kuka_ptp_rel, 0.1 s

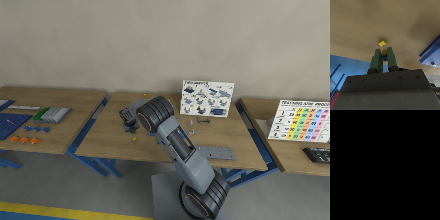R joints -35 45 89 0 46 22, 483 296 97, 1 0 -100, 23 -97 0, 15. Torso joints 585. Base. Head -10 46. Camera 19 152 763, 68 -12 -72, -17 -98 0

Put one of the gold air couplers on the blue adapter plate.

PTP_REL {A1 2.05, A2 -3.26, A3 4.33, A4 -0.06, A5 -1.32, A6 1.60}
GRIP(0.2)
